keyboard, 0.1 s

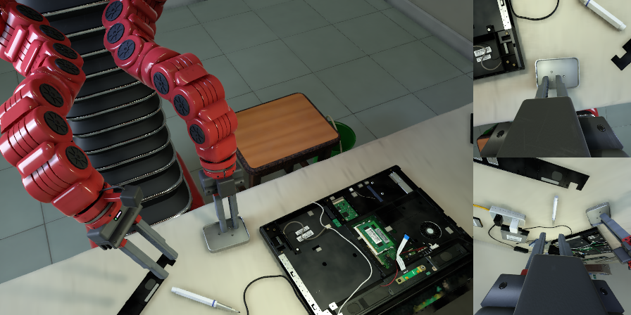R -126 637 322, 58 79 -21, 34 0 94, 26. L -21 746 465, 11 94 -32, -94 0 -34, 14. Camera 763, -1 75 66, 100 1 0

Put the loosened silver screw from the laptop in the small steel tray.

L> x1
